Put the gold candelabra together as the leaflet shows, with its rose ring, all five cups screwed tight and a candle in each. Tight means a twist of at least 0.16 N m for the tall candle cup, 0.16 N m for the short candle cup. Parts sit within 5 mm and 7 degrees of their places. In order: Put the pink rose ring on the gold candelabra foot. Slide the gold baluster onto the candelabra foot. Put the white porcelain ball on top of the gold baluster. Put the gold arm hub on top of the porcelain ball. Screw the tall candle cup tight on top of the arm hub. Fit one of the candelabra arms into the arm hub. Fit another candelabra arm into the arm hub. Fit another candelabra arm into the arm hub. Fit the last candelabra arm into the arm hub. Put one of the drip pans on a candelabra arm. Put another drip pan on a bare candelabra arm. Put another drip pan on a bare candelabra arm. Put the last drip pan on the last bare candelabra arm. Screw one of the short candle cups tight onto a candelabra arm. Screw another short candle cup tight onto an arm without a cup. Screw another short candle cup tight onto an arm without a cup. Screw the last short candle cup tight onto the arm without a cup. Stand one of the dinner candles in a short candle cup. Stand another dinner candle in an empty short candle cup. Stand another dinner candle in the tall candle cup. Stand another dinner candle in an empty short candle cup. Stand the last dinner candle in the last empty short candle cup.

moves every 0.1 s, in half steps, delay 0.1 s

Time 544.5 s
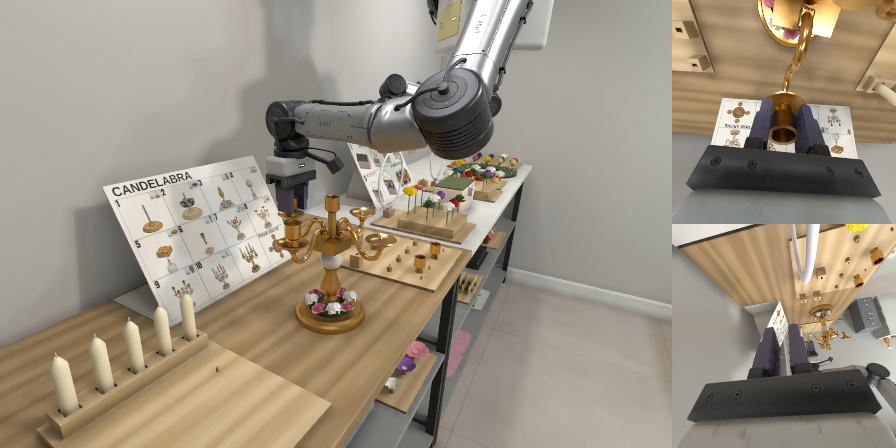C520 R533542579470582451585500448014e627513611 L478563450501600500439500420030e542509401

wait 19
L500500500500506500500
L500500500500514500500
L500500500500522500500
L498500498500522502500
L498500498500494500500
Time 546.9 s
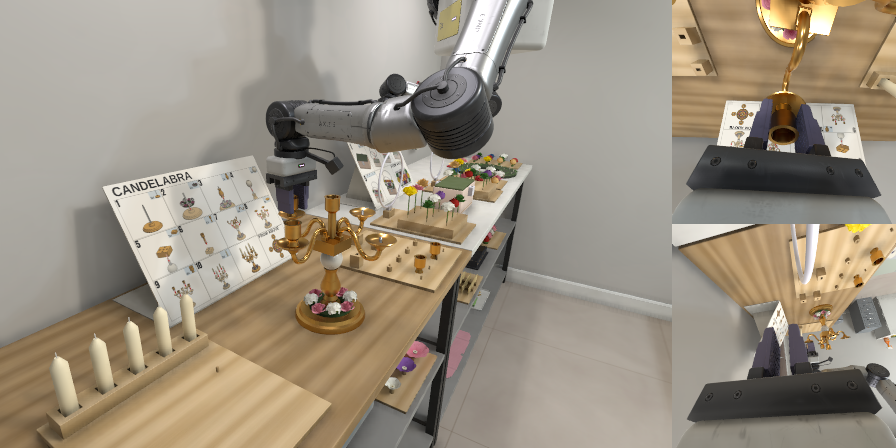C520 R533542579470582451585500448014e627513611 L478563451501600500432501426030e541508400

hold
L502500502
hold
hold
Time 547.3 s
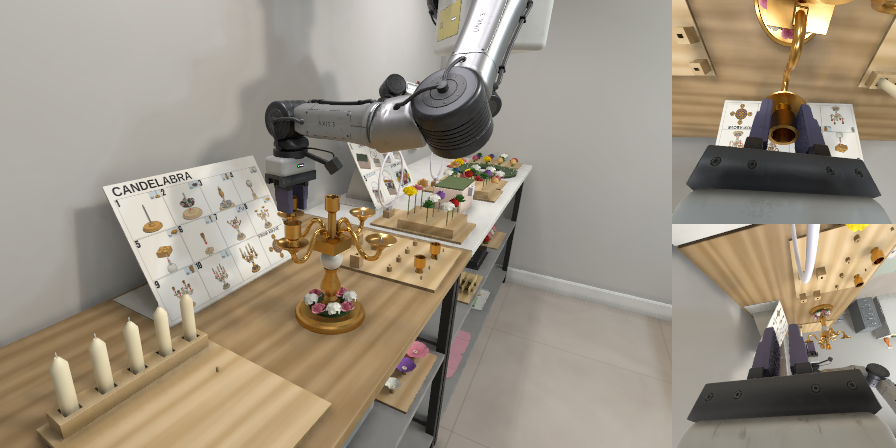C520 R533542579470582451585500448014e627513611 L477563450501600500435500424030e542508400

L502500502500498500515
hold
hold
hold
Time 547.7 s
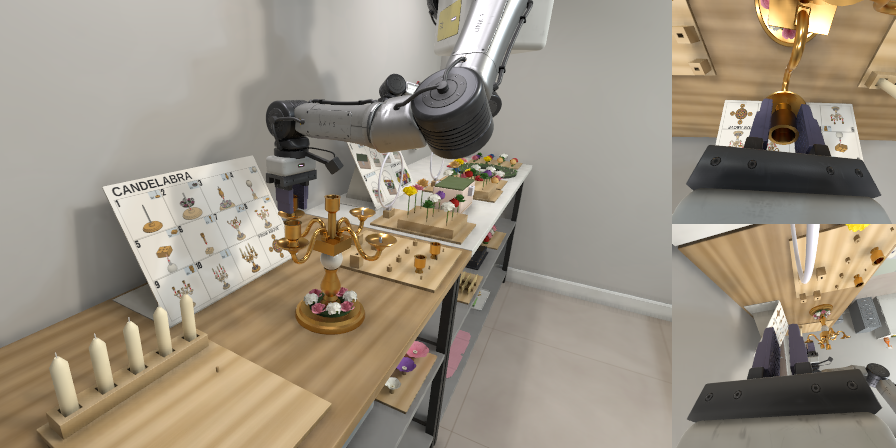C520 R533542579470582451585500448014e627513611 L478563450501600500436500423038e542508401

hold
hold
hold
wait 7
L498492498
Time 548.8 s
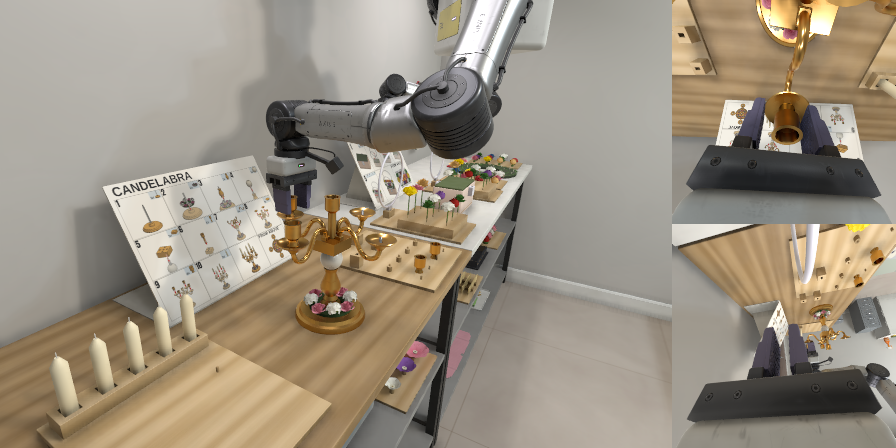C520 R533542579470582451585500448014e627513611 L478563450501600500436500423045e542508401

L497478495
L497456495
L498436498
L508422503500502500500
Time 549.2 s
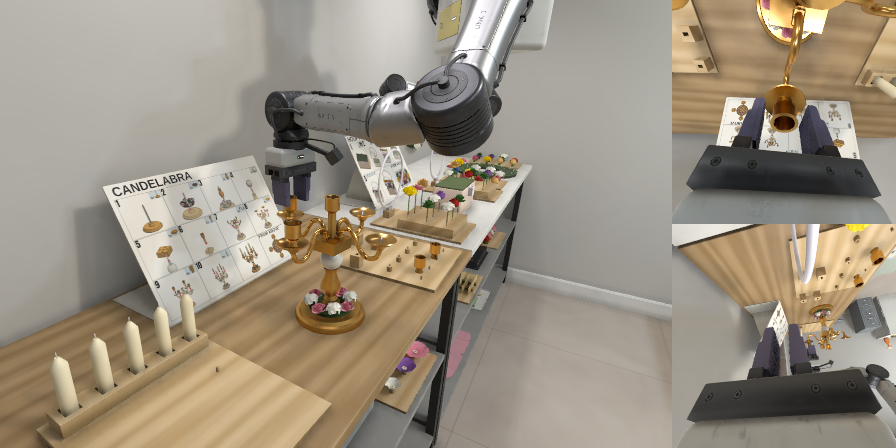C520 R533542579470582451585500448014e627513611 L477555450501600500436500423045e541506398

L523424507500506500500
L546446519500518498500
L565472528500530498500
L578490536500536500500
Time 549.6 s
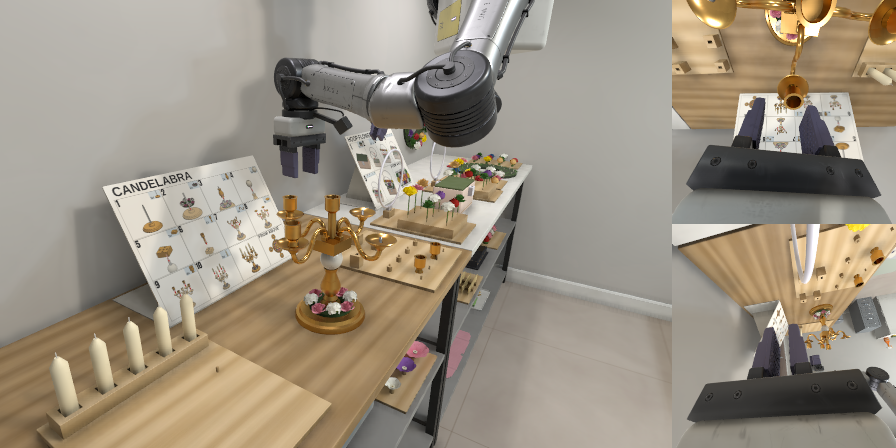C520 R533542579470582451585500448014e627513611 L485543453501600500428500431045e542503395

L586498537500536500500
L588502537500536498500
L590504537502536498500
L588508537502536500500
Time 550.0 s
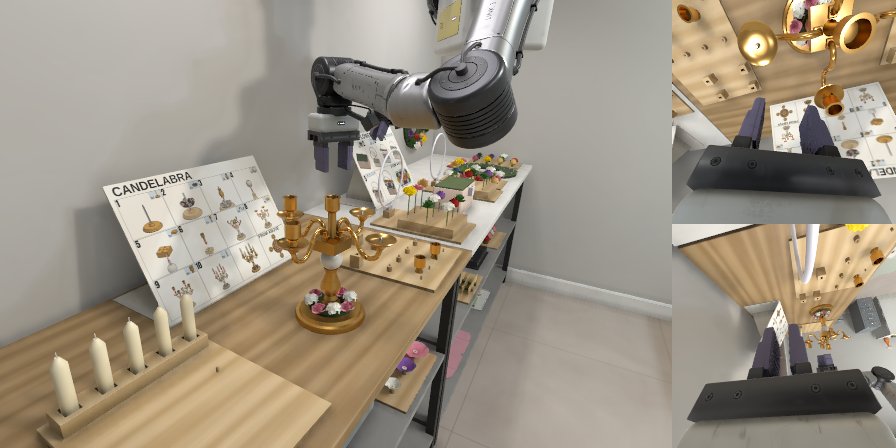C520 R533542579470582451585500448014e627513611 L503543461501600500412500452045e547503392

L586514537500536500500
L580522534500536500500
L578532534500536498500
L579540528500536498500
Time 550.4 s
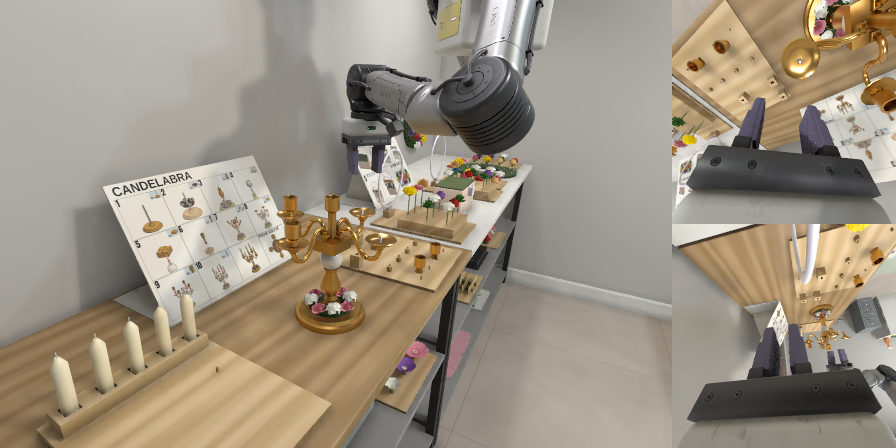C520 R533542579470582451585500448014e627513611 L520547468500600500403500476045e552506393

L579544528500536500500
L579546528502536500500
L579546530502536500500
L577548529500536500500
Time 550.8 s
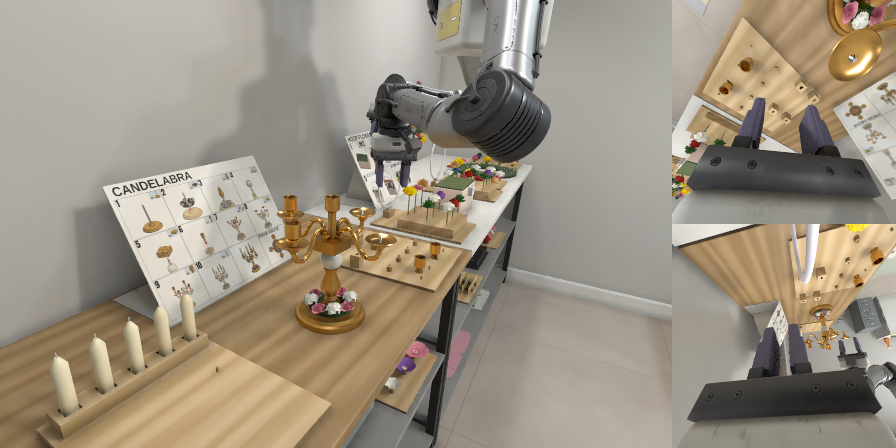C520 R533542579470582451585500448014e627513611 L536557474500600500400500501045e558510395

L575550527500536500500
L565560524500530500500
L556570518500522500500
L543580512500512500500
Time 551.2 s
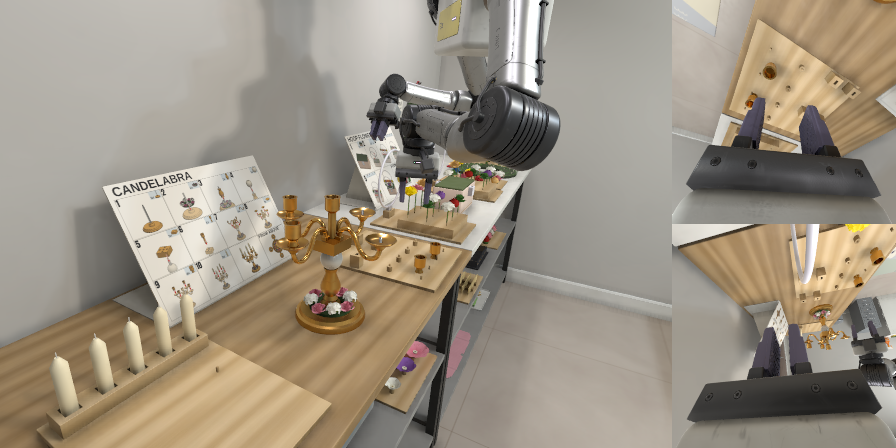C520 R533542579470582451585500448014e627513611 L549569478500600500403500522045e563514398

L533586507
L522592501
L516594500
L508586501
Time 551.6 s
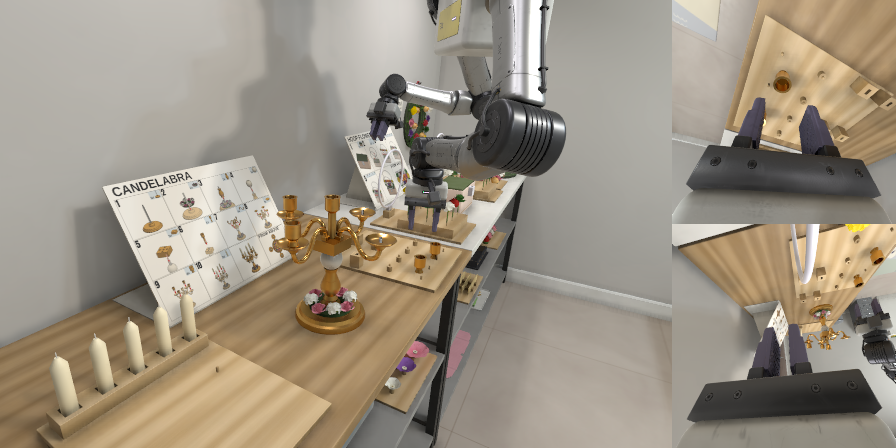C520 R533542579470582451585500448014e627513611 L555587479500600500403500524045e567518402

L502574500
L500552500
L500532498
L500514500
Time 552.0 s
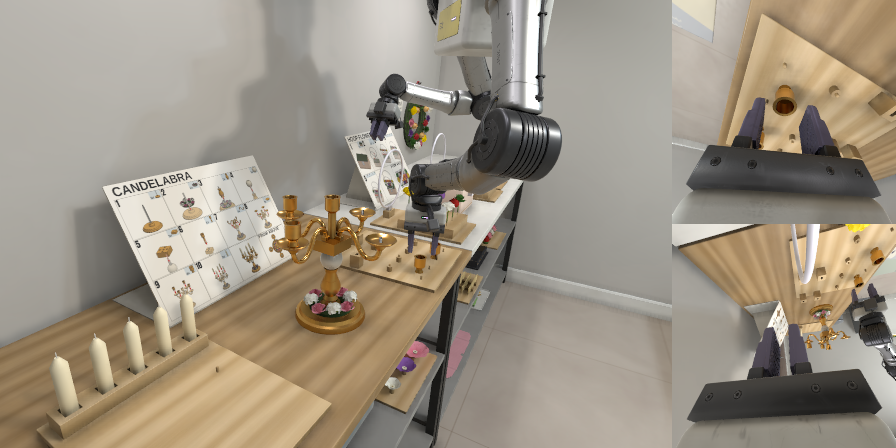C520 R533542579470582451585500448014e627513611 L555599479500600500403500524045e568520406

hold
hold
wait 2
L500504500
L500510500
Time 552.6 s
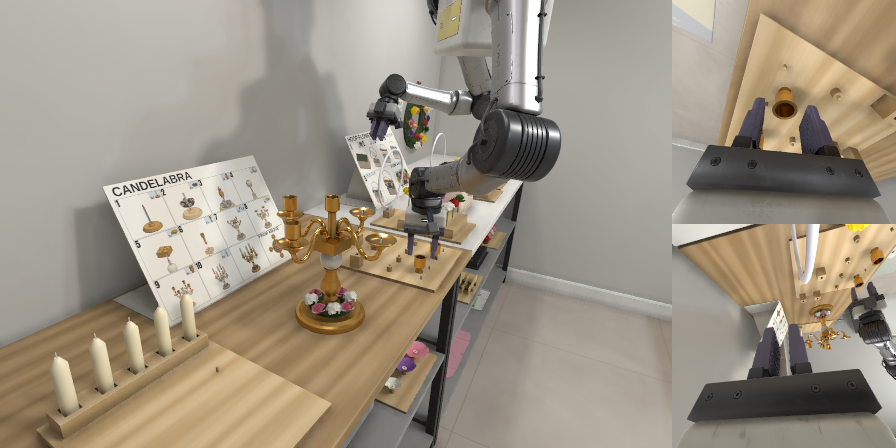C520 R533542579470582451585500448014e627513611 L555600480500600500403500524045e568520406

L500522502
L497532504
L497536504
L500534502
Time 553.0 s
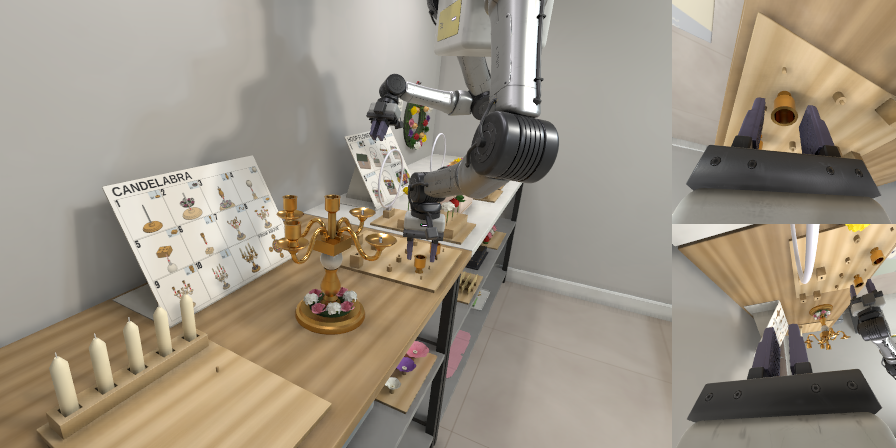C520 R533542579470582451585500448014e627513611 L555605480500600500403500524045e568522409

L500524500
L500516500
hold
hold
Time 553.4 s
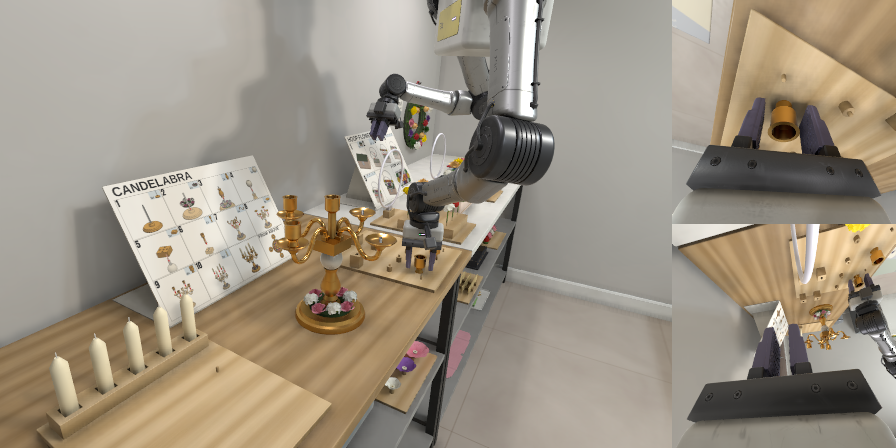C520 R533542579470582451585500448014e627513611 L555610480500600500403500524045e569523410

hold
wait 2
L502500500500502500492
hold
L502500500500500500500
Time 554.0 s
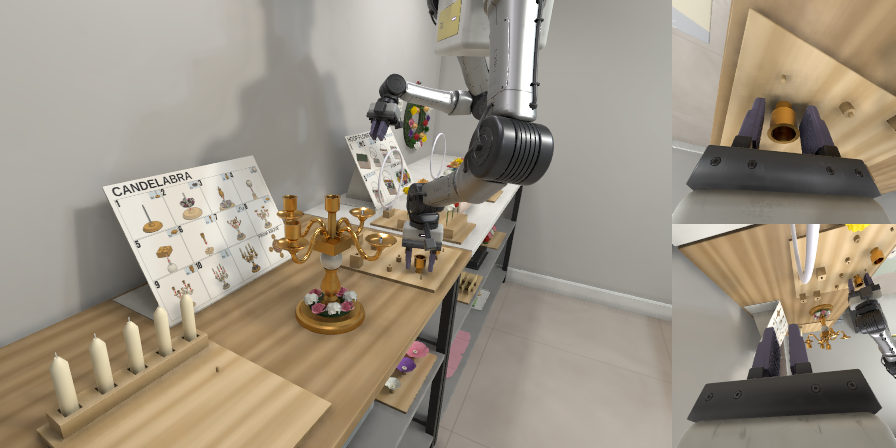C520 R533542579470582451585500448014e627513611 L555610480500600500403500525045e568523410

hold
L500500500500500500492
hold
L500500500500500500492
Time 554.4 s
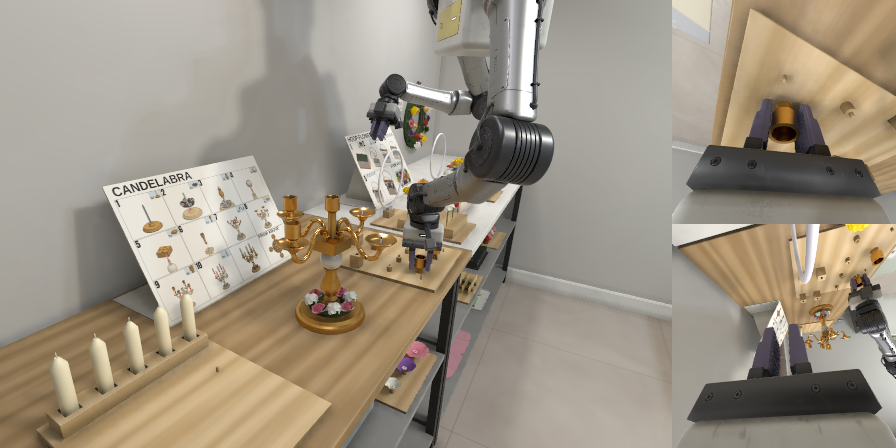C520 R533542579470582451585500448014e627513611 L555610480500600500403500525030e569523410

hold
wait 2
L500490500
L500478500
L500458500
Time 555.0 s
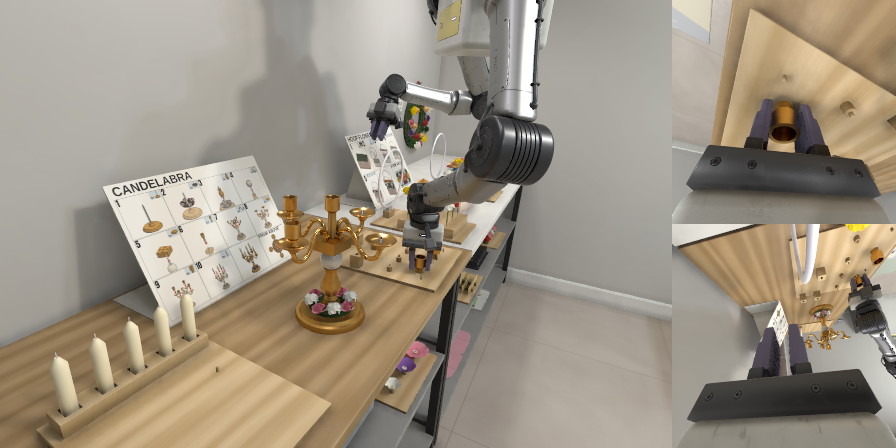C520 R533542579470582451585500448014e627513611 L555608480500600500403500525029e569522409

L498440500
L498422500
L498412498
L497410490
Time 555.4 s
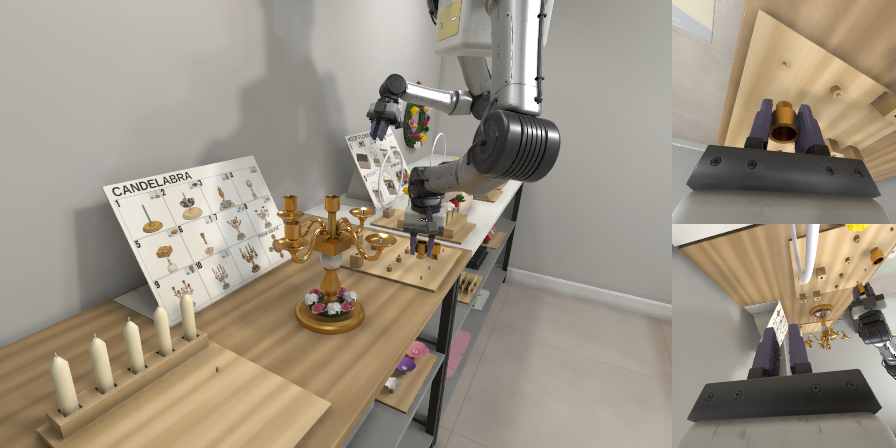C520 R533542579470582451585500448014e627513611 L555595480500600500403500525029e568519404

L493410481
L490412474
L488414472
L488414470
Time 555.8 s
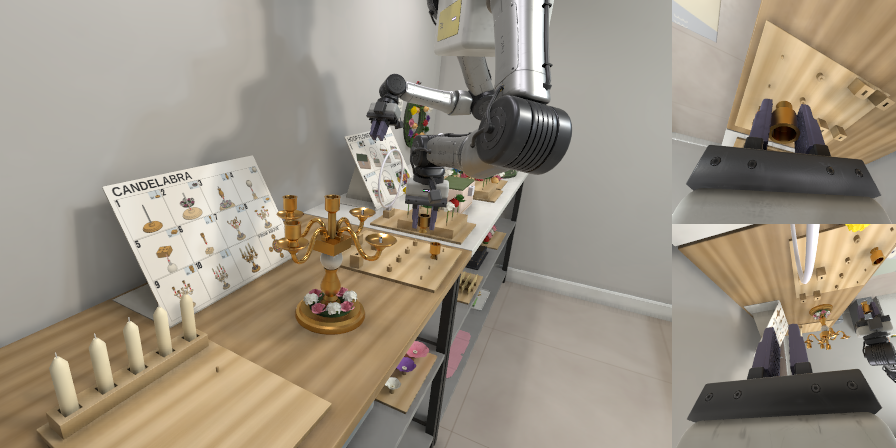C520 R533542579470582451585500448014e627513611 L554577476500600500403500525029e567513396

L485414467e480460459
L482418459
L477424452
L472438441
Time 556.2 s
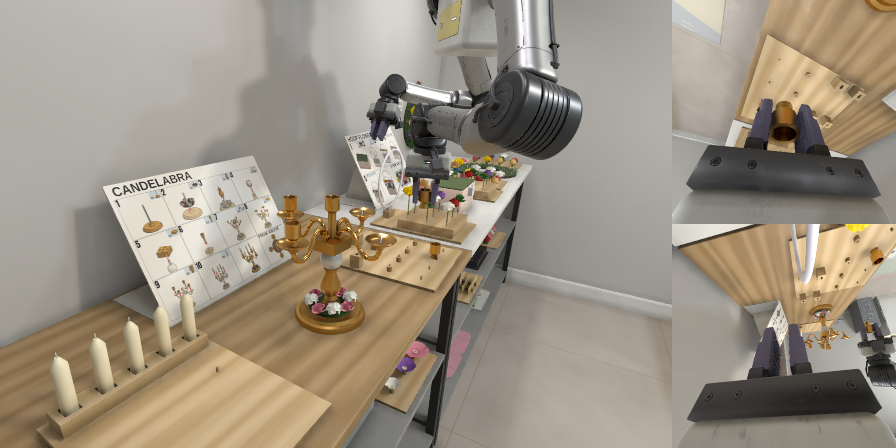C520 R533542579470582451585500448014e627513611 L550559469500600500403500525029e563503387

L463452432
L459470423
L455480421502500500500
L453486420
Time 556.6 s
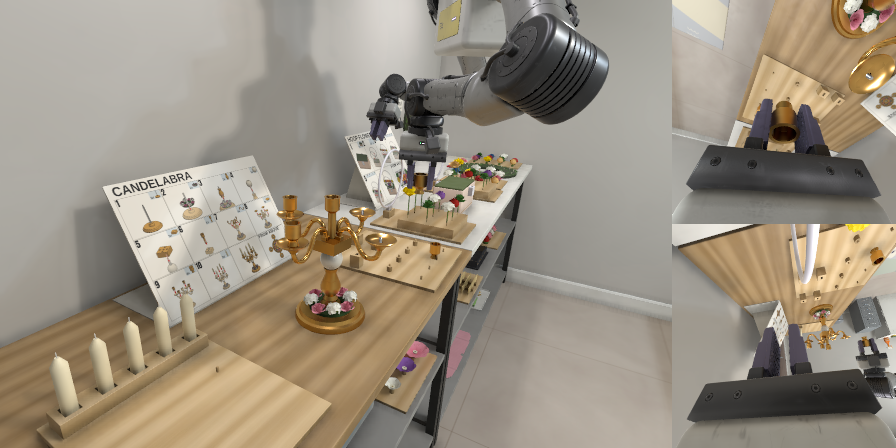C520 R533542579470582451585500448014e627513611 L543551455500600500403500525029e562486375

L453484420502500502500
L453484420
L453486418
L451492420
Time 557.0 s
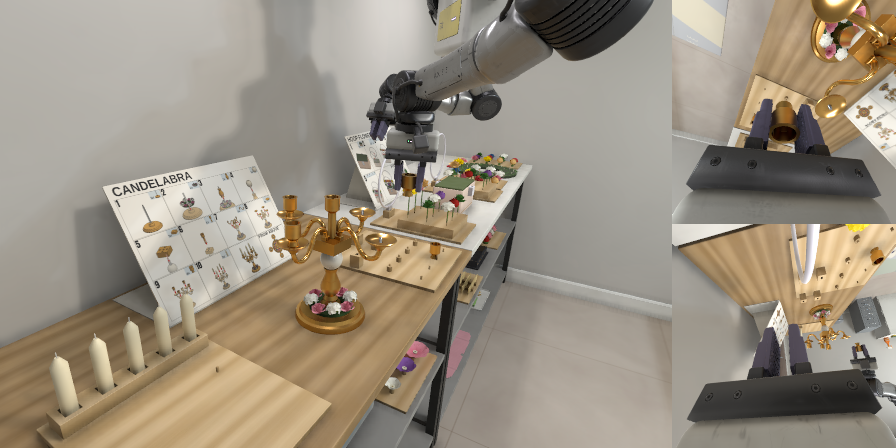C520 R533542579470582451585500448014e627513611 L534548439499600501403499525029e564468368

L453500422500500502500
L454514425
L458526429
L467544447
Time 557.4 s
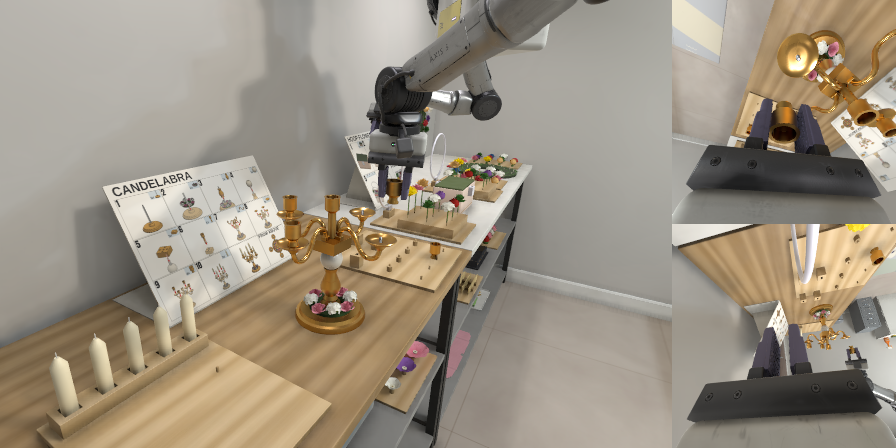C520 R533542579470582451585500448014e627513611 L524549423499600501403498525029e565460365

L481554467
L494548487
L499530494
L499512496
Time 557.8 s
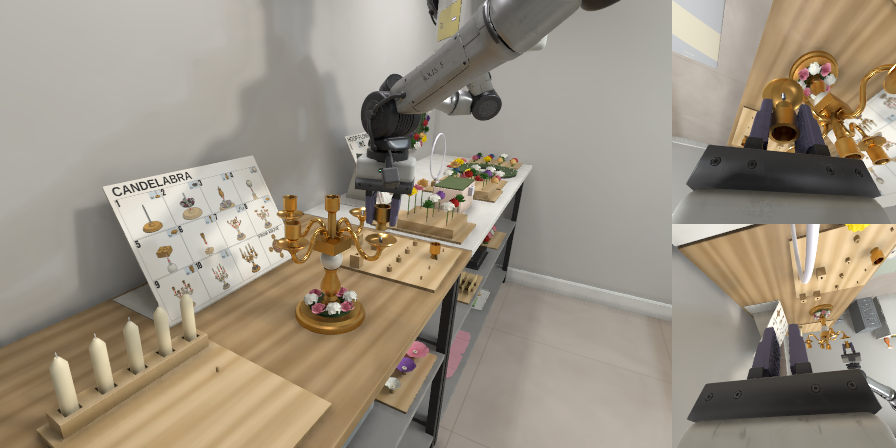C520 R533542579470582451585500448014e627513611 L520558417499600501403498525029e565464366

hold
L500500502
hold
hold
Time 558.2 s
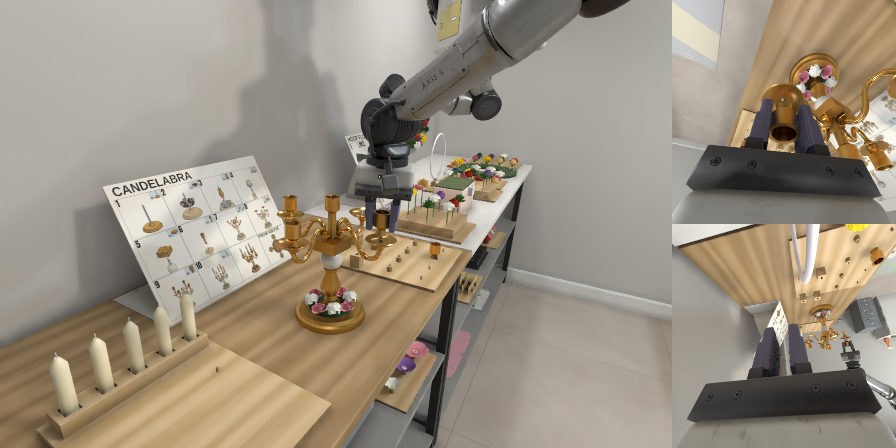C520 R533542579470582451585500448014e627513611 L520559416498600501403498525029e565464366

L500500500
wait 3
L500502500
hold
L500504500
L500504500
L500506500
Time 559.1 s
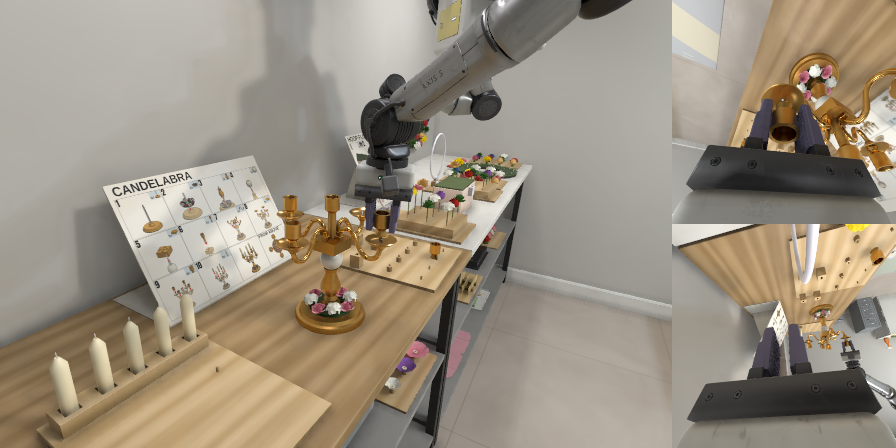C520 R533542579470582451585500448014e627513611 L520560416498600501403498525029e564465367

L500506500
L500508500
L500508500
L500506500
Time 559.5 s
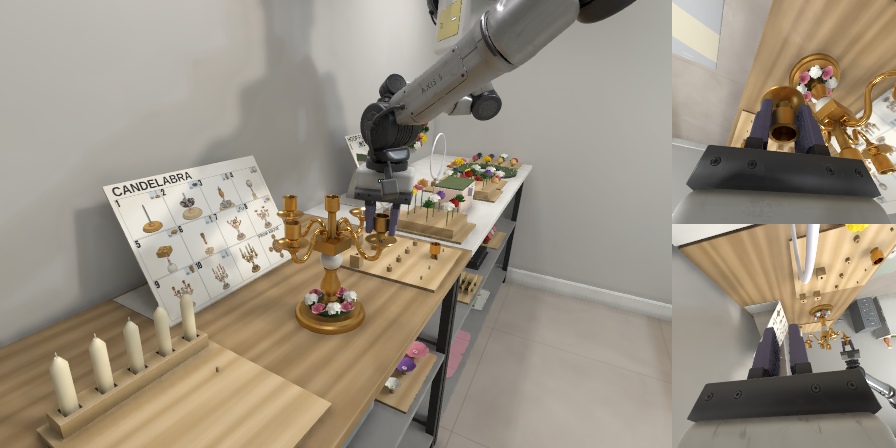C520 R533542579470582451585500448014e627513611 L520561416498600501403498525029e564466367

L500506500
L500506500
L500506500
L500506500
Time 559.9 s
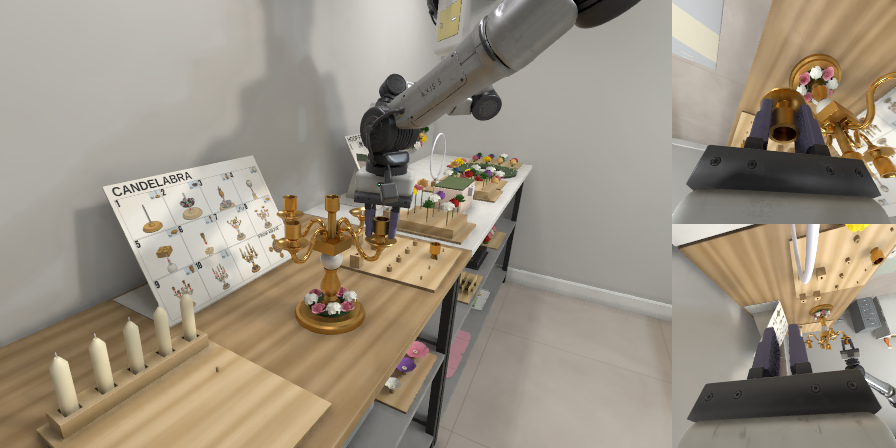C520 R533542579470582451585500448014e627513611 L520562416498600501403498525029e564467367

L500500500
hold
hold
hold
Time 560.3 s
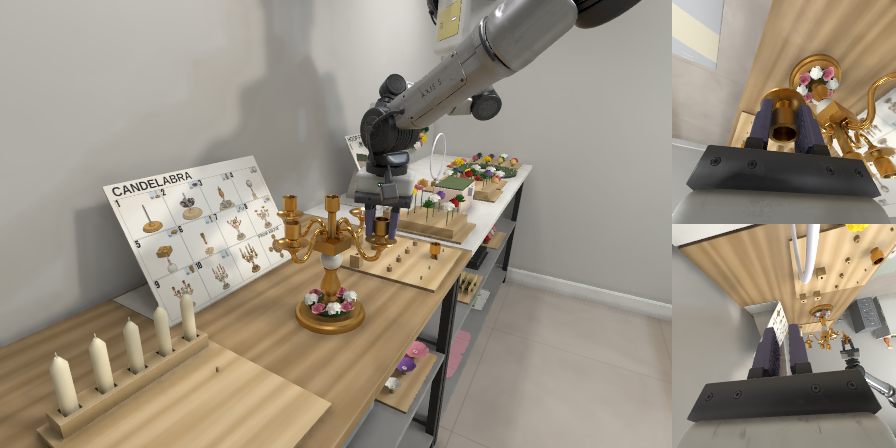C520 R533542579470582451585500448014e627513611 L520562416499600501403498525029e564467367

hold
hold
L500500500500500500505
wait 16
L500500500502504500500
L500500500502518502500
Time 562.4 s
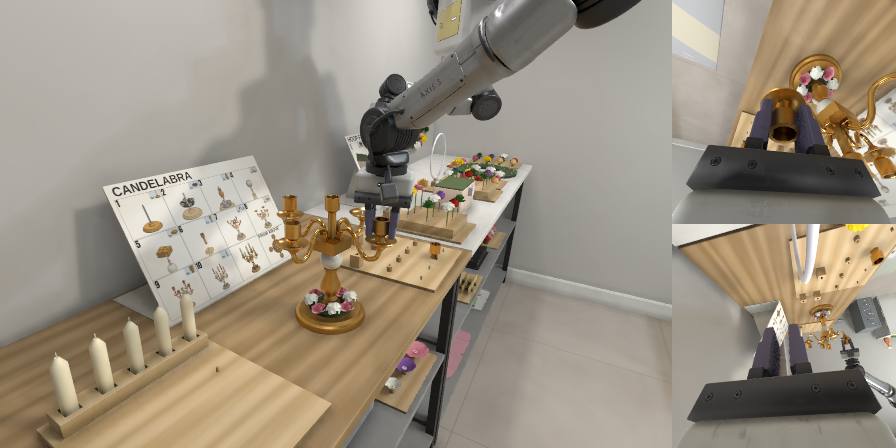C520 R533542579470582451585500448014e627513611 L520562417499600501403498526029e564467367

L500500500500528502500
L500500500498532502500
L500500500500532500500
L500500500500534500500
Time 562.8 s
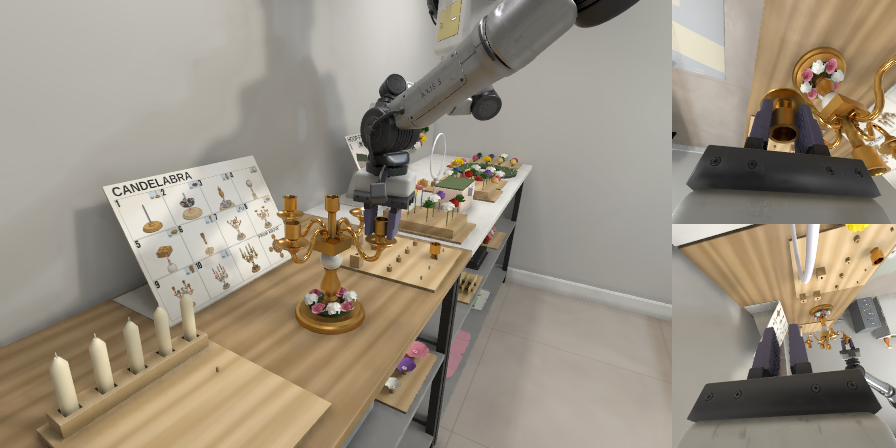C520 R533542579470582451585500448014e627513611 L520562417499600501411498545029e564466367

L498500498500534502500
L500500500500532502500
L500500500500532502500
L500500500500532502500
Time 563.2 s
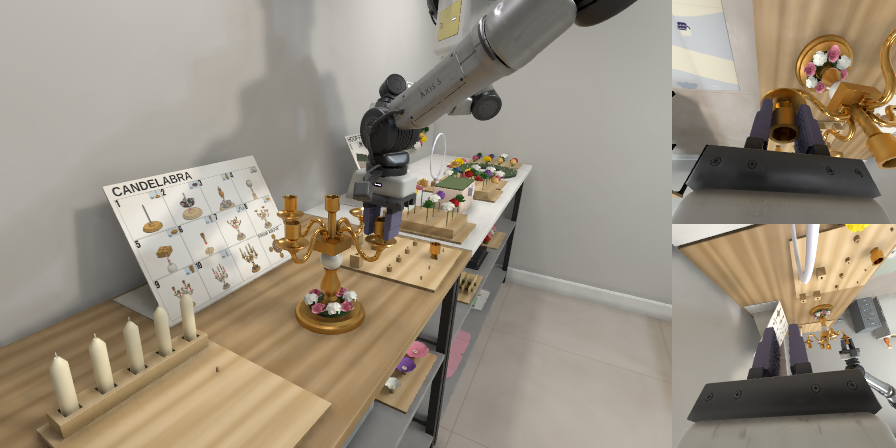C520 R533542579470582451585500448014e627513611 L520563417499600501424498565029e564466367

L500500500500534502500
L498500500500534502500
L498498500500532502500
L498498500500532502500
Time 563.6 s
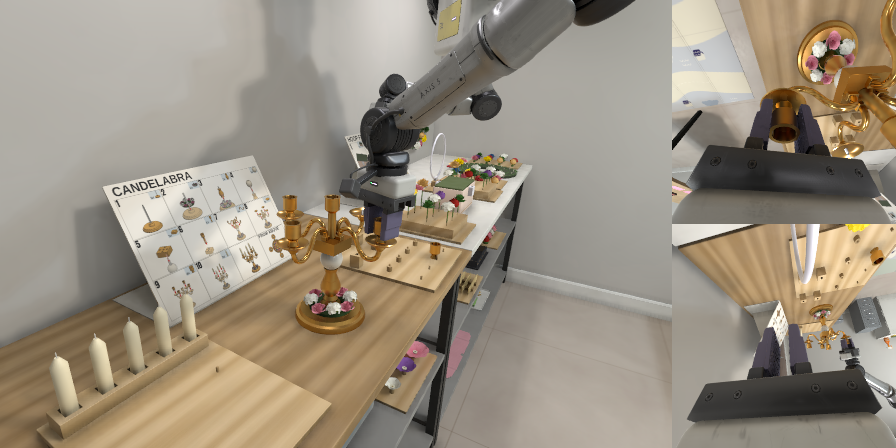C520 R533542579470582451585500448014e627513611 L520563416499600501441498581029e563466367

L500500500500532502500
L500500500500532502500
L500500500502532500500
L500500500502534500500
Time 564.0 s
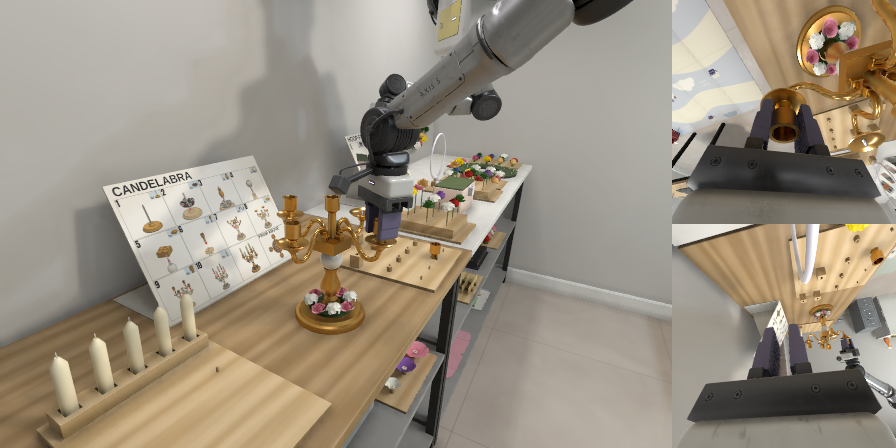C520 R533542579470582451585500448014e627513611 L520563416499600501461499592029e563466367

L498500500500528502500
L498498500500514502500
hold
hold
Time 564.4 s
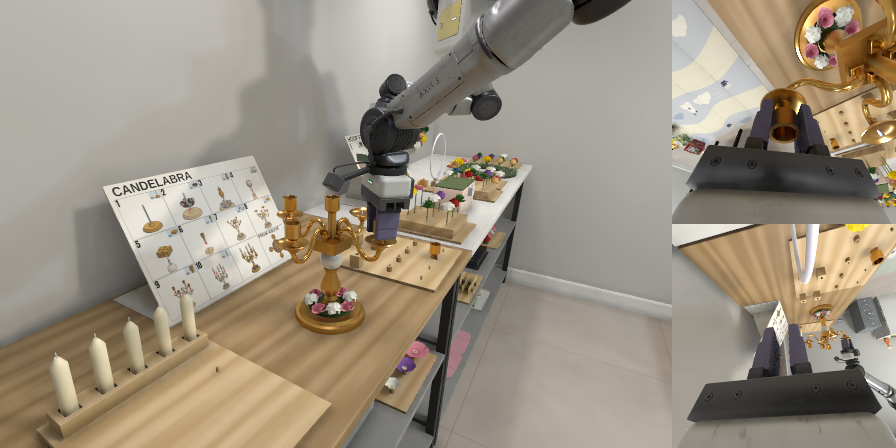C520 R533542579470582451585500448014e627513611 L520562416499600501473499596029e563466367

L500500500502512502500
L500500500502536502500
L500500500500556502500
L500500500500564500500
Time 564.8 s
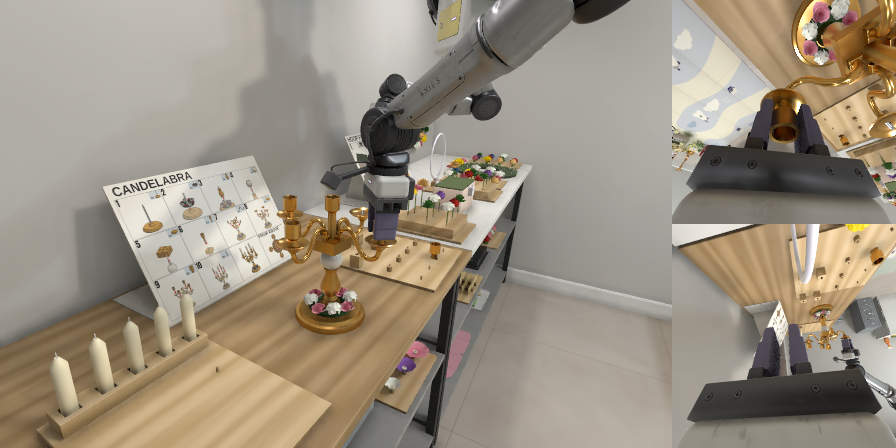C520 R533542579470582451585500448014e627513611 L520563416498600501494499600029e563465367

L500500500500566500500
L500500500500566502500
L500500500500554502500
L500500500500530500500
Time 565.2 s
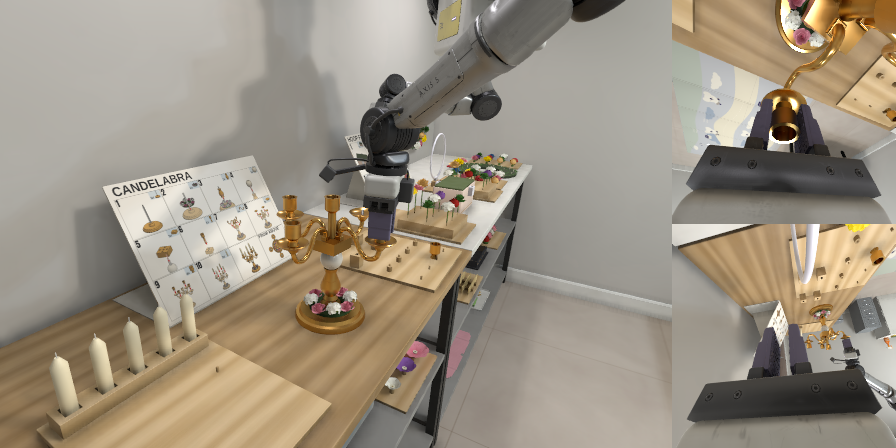C520 R533542579470582451585500448014e627513611 L520562416498600501537500593029e562465367

hold
hold
L500500500500500500517
hold
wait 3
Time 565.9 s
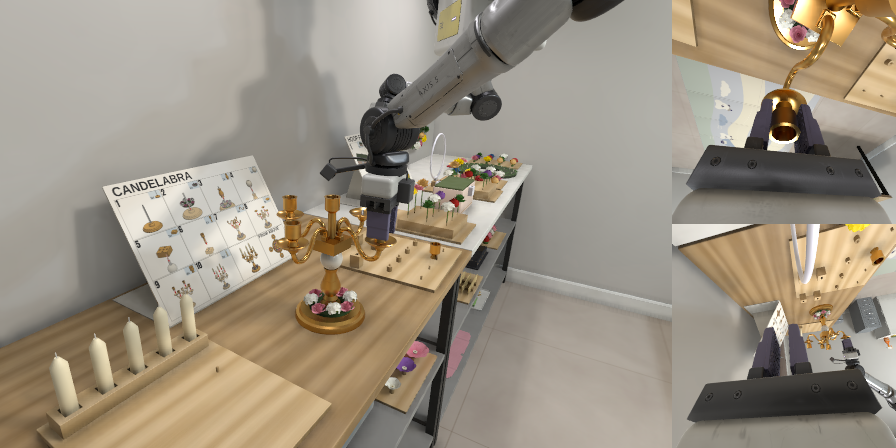C520 R533542579470582451585500448014e627513611 L520562416498600501541500591032e562465367

hold
hold
hold
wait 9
L500500500500488500500
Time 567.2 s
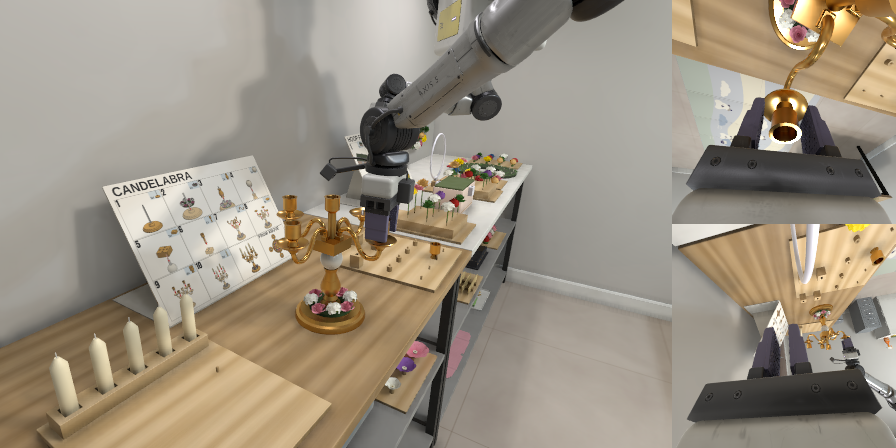C520 R533542579470582451585500448014e627513611 L520562416498600501541500591046e562465367

L500500500500464500500
L500500500500444498500
L502500502502436498500
L500500502502434500500
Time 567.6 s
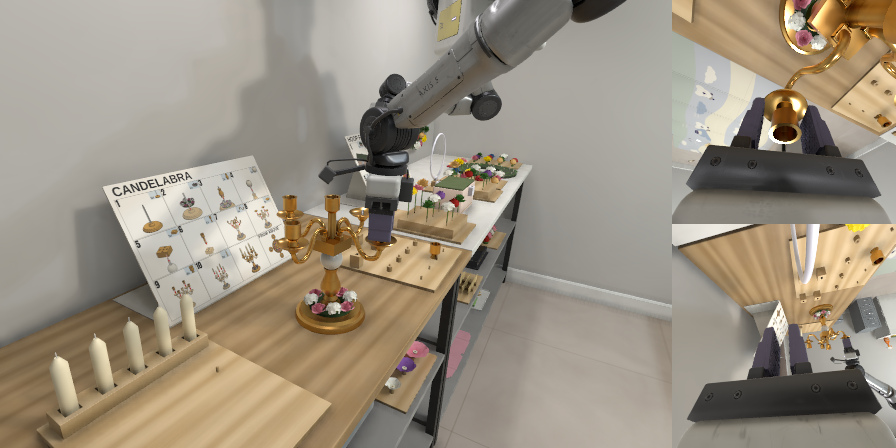C520 R533542579470582451585500448014e627513611 L520562416499600501509499600046e563465367

L500500500500434500500
L500500500500434498500
L500500500502434498500
L500500500502434498500
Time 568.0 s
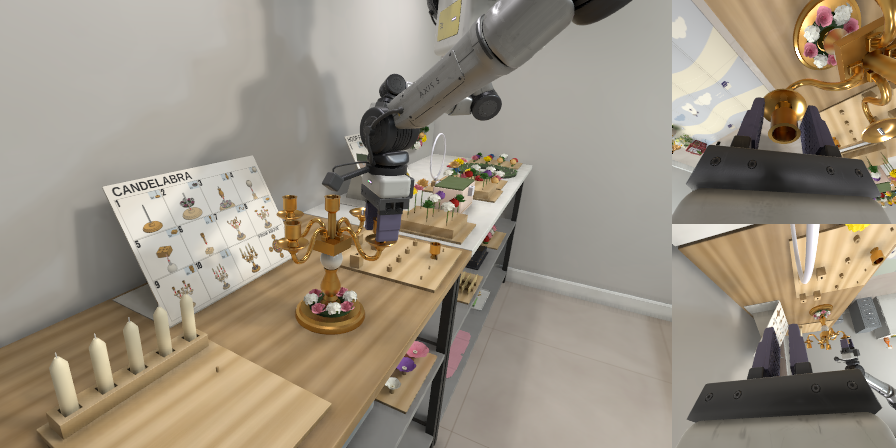C520 R533542579470582451585500448014e627513611 L520562417499600502463498593046e563466367

L500500500500436498500
L498500500500436500500
L500500500500434500500
L502500500500434498500
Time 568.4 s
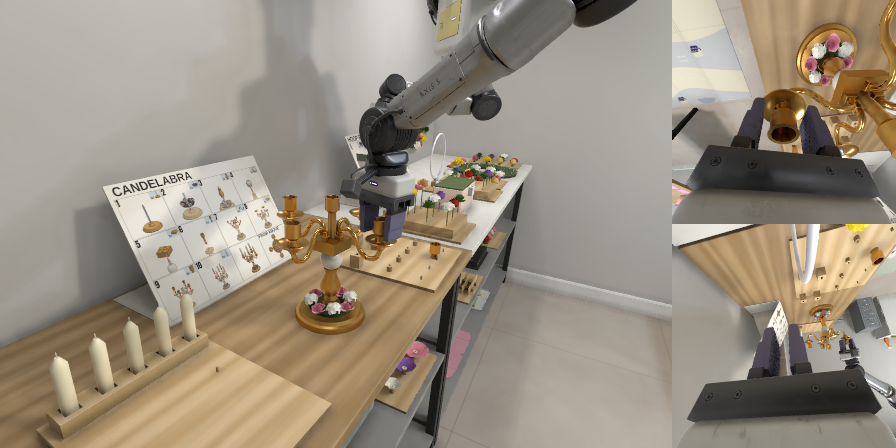C520 R533542579470582451585500448014e627513611 L520562416498600501425498567046e564466367

L500500500502434498500
L500500502502436500500
L500500500500436500500
L500500500500434498500
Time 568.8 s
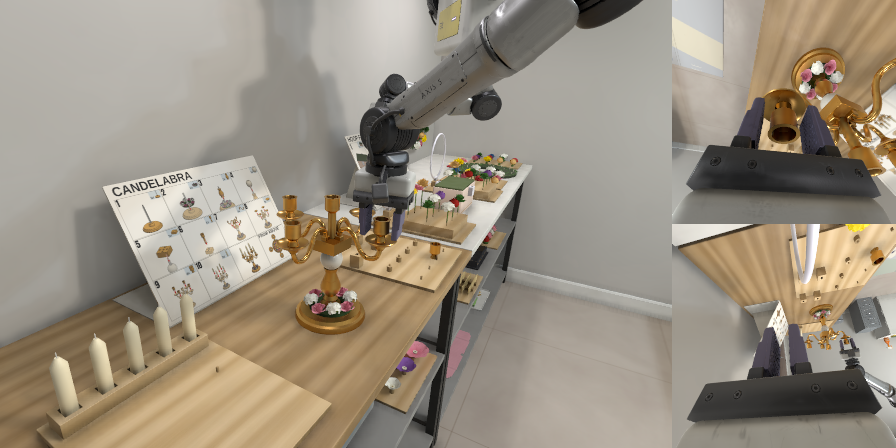C520 R533542579470582451585500448014e627513611 L520562417498600502404498526046e565467367

L498500500502434498500
L500500500502434498500
L500500500500436500500
L500500500500434500500
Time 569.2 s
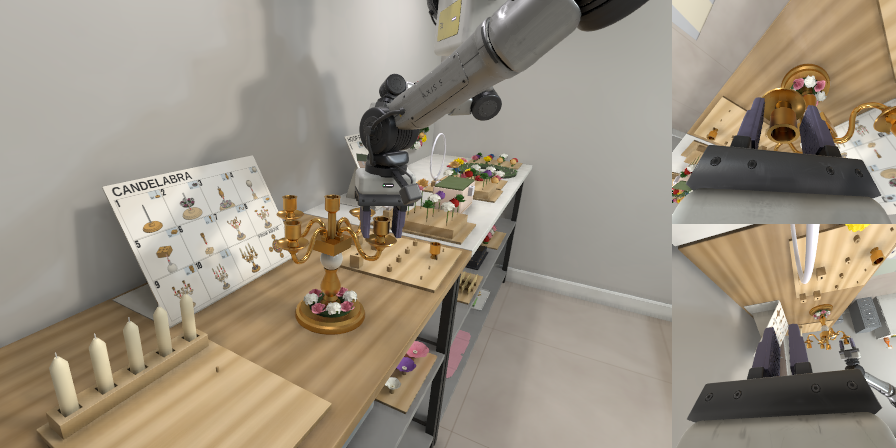C520 R533542579470582451585500448014e627513611 L520562416499600502402499480046e565467367

L500500502502434498500
L500500500502434498500
L500500500500436498500
L500500500500436500500
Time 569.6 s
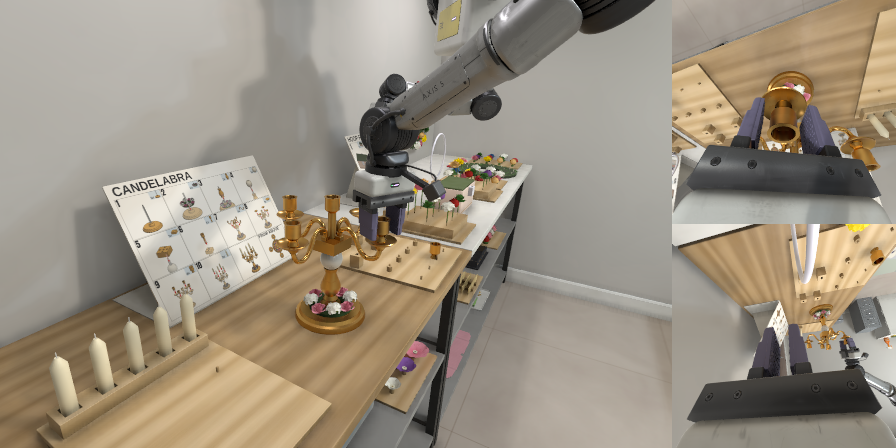C520 R533542579470582451585500448014e627513611 L520562417499600502421500438046e566468367

L500500502500434500500
L502500500502434498500
L500500500502446498500
L500500498500470500500
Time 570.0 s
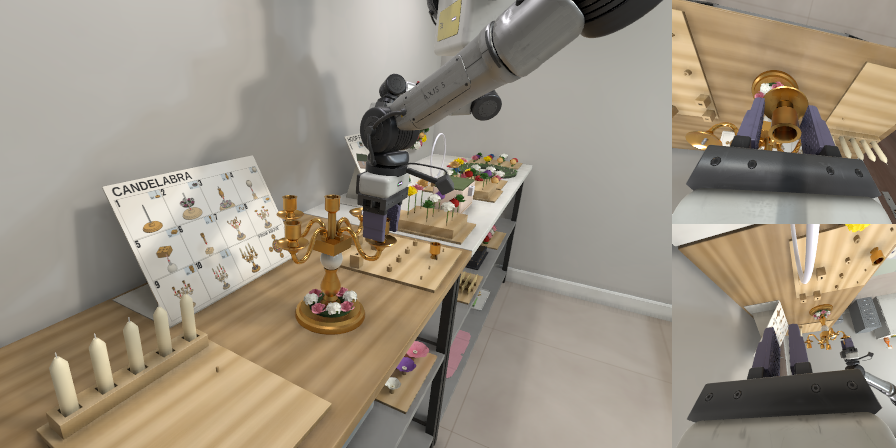C520 R533542579470582451585500448014e627513611 L520562417498600502455501411046e567469367

hold
hold
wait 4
L500500500500500500496
hold
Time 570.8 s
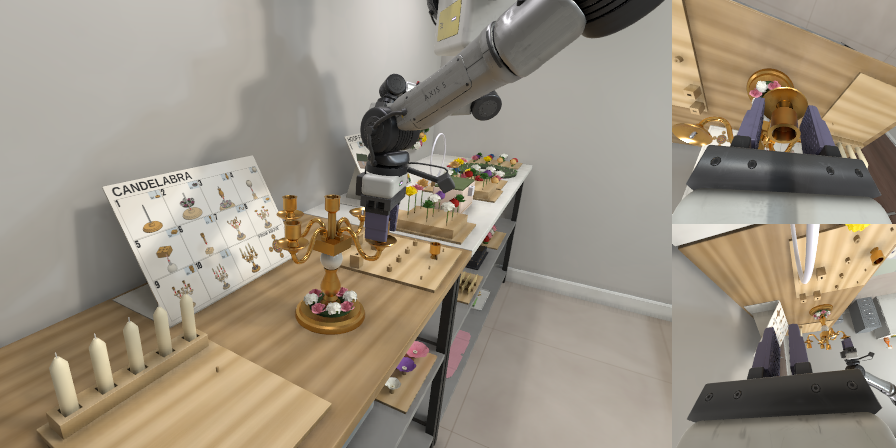C520 R533542579470582451585500448014e627513611 L520562417498600502459501409046e567469367

hold
L500500500500500500505
L500500500500500500505
L500500500500500500505
